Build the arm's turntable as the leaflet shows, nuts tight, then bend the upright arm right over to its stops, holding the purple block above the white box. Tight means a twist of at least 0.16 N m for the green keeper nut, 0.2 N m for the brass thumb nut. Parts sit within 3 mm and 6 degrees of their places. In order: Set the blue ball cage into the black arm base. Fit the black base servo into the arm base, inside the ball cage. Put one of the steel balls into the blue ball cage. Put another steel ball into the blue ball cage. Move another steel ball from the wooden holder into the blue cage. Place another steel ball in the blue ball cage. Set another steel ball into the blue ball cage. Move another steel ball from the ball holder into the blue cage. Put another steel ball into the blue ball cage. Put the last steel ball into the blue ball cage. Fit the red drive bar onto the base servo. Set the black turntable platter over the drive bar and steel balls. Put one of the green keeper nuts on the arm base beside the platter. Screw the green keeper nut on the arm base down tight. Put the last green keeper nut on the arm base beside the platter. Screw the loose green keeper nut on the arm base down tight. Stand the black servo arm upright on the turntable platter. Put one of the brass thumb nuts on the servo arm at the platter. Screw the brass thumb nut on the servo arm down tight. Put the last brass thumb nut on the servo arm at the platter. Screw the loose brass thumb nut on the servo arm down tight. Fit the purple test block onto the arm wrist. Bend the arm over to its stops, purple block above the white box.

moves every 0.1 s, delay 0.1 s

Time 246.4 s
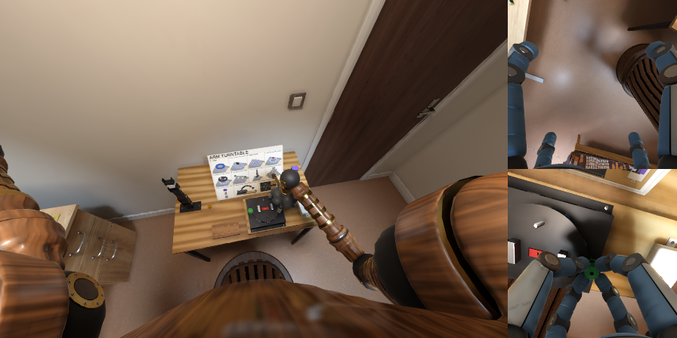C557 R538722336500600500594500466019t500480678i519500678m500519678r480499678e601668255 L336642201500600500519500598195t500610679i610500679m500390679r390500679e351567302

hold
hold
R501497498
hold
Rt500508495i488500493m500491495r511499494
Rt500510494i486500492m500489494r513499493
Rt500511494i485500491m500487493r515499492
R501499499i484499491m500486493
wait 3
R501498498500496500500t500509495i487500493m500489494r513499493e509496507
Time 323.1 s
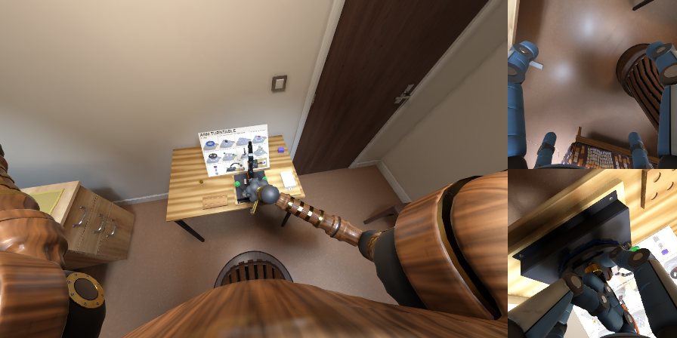C557 R499721360467582547452443566000t500534617i529500679m500494652r470500679e616656280 L336641201500600500519500598195t500610679i610500679m500390679r390500679e351567303

R504499503500468501500
R504498503499472501500t500500502
R502497502499482501500
R501497501500492502500
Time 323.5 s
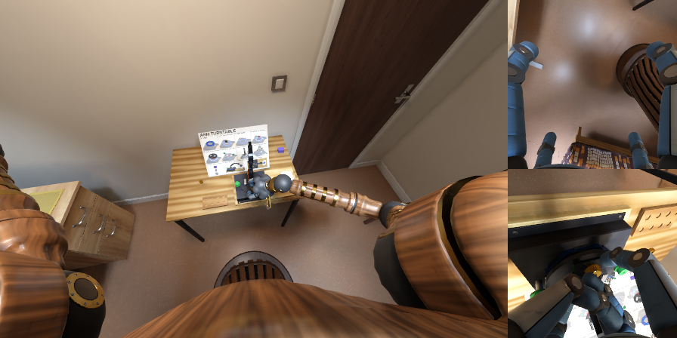C557 R500721361451582529428443540000t500533617i529500679m500494652r470500679e627639299 L336641201500600500519500598195t500610679i610500679m500390679r390500679e350567302

Rt500501503m500492493
Rm500492493
Rt500502504i493500500r507500500
Rt500502505
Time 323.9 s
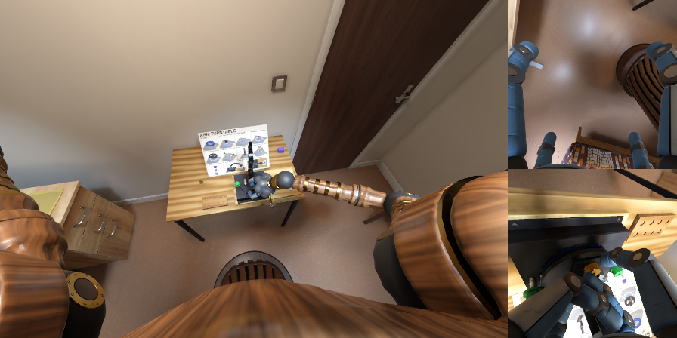C557 R500721361449582527427442537000t500533617i529500679m500493651r470500679e628637300 L336642201500600500519500598195t500610679i610500679m500390679r390500679e350567302

Rt500501505i493500500r507500500
Ri493500500r507500500
Rt500500502i493500499m500492493r507500499
Ri491500498r509500498
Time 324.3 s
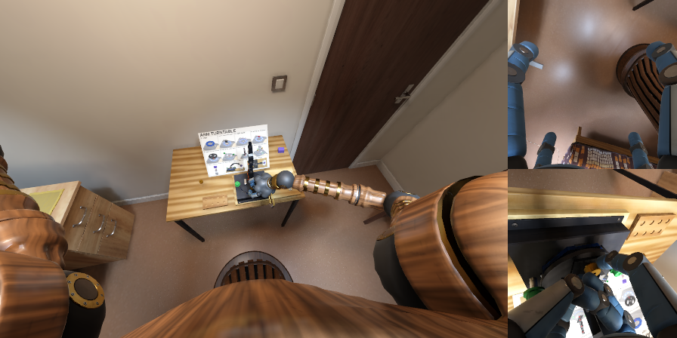C557 R500721361449582527428442538000t500533617i522500680m500494652r478500680e628637300 L336641201500600500519500598195t500610679i610500679m500390679r390500679e350567302

Ri490500497r509500497
Rt500501503i489500496m500492493r510500497
Rr511500496
Rt500502504
